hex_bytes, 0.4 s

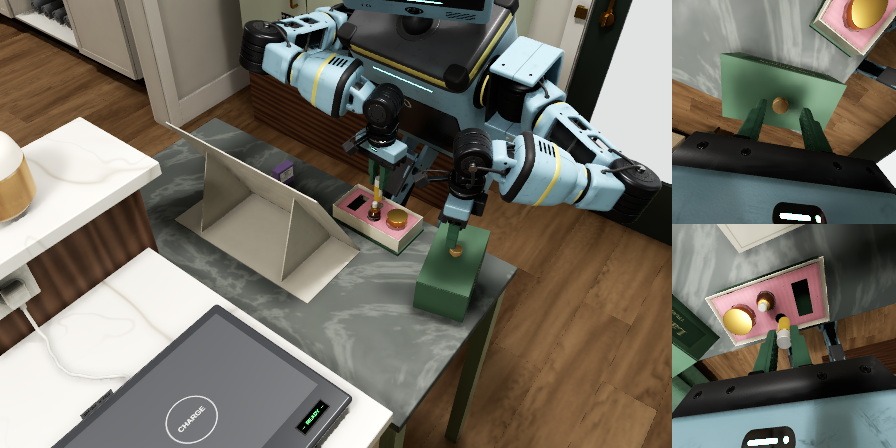R 97 908 1068, 0 100 0, -73 -1 68, 18. L 241 880 870, -2 100 1, 38 0 92, 47. Base. Camera 1022, 0 70 71, 100 0 0

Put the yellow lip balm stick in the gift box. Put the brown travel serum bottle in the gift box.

8047D085A800800800E0E7A07D880480B7D281092F800800800
